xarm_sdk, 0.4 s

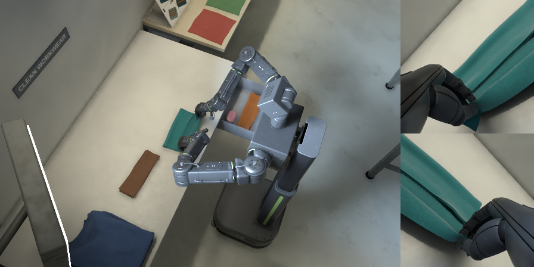R 467 -162 844, -1 0 -100, 100 0 -1, 1, tips 13 34 103, 17 47 105, 4 46 104, -11 44 102, -23 45 92. L 468 50 843, -1 0 -100, -100 0 1, 0, tips 13 -34 103, 18 -47 105, 3 -46 104, -10 -41 102, -23 -43 92. Base. Camera 85 891 2641, 16 -46 -87, -92 -39 3
right.set_servo_cartesian([467.2, -161.9, 843.6, -179.4, 0.0, 89.8])
right.set_gripper_position(6)
right.move_thumb(13.1, 33.7, 103.0)
right.move_index(16.6, 47.4, 104.6)
right.move_middle(3.9, 46.4, 103.8)
right.move_ring(-10.7, 43.6, 102.4)
right.move_little(-22.8, 44.9, 91.8)
left.set_servo_cartesian([468.0, 49.5, 843.4, 179.5, 0.2, -89.8])
left.set_gripper_position(0)
left.move_thumb(13.2, -33.7, 103.4)
left.move_index(17.5, -46.9, 105.2)
left.move_middle(2.9, -45.6, 104.3)
left.move_ring(-10.4, -41.3, 102.2)
left.move_little(-23.1, -42.8, 91.7)
base.move(0.0, 0.0, 0.0)

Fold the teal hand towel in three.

right.set_servo_cartesian([511.5, -159.3, 871.6, -171.8, 0.2, 90.7])
right.set_gripper_position(0)
right.move_thumb(15.1, 50.8, 96.0)
right.move_index(16.5, 37.5, 100.7)
right.move_middle(3.9, 43.4, 102.8)
right.move_ring(-10.7, 43.5, 102.4)
right.move_little(-22.9, 44.8, 91.8)
left.set_servo_cartesian([509.1, 51.3, 870.3, 172.1, 0.3, -89.2])
left.move_thumb(15.3, -51.7, 95.4)
left.move_index(16.7, -34.9, 100.2)
left.move_middle(3.3, -41.6, 102.5)
left.move_ring(-10.4, -41.6, 102.2)
base.move(0.1, 0.0, 0.0)
